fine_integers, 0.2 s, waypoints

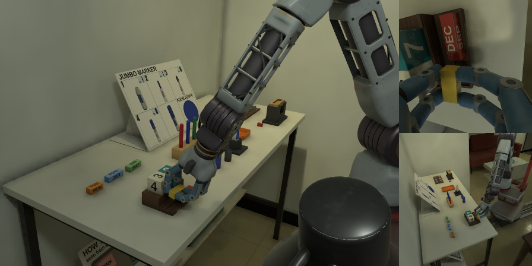R 831 55 51, 34 -17 -93, -76 52 -38, 15, tips 18 -35 147, 18 -3 137, -18 -4 137, -18 -34 147. Base. Camera 780 825 536, 2 -93 -37, -100 -4 5
83076,5499,5149,-13561,25413,-4607,1531,1831,-3471,14708,1842,-340,13710,-1842,-359,13707,-1842,-3446,14711,0,0,0

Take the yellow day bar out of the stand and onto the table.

82832,4615,6552,-11225,26369,-4508,0,1731,-3171,14708,1842,-1340,13110,-1842,-1059,13207,-1842,-2823,14647,14,1,-1
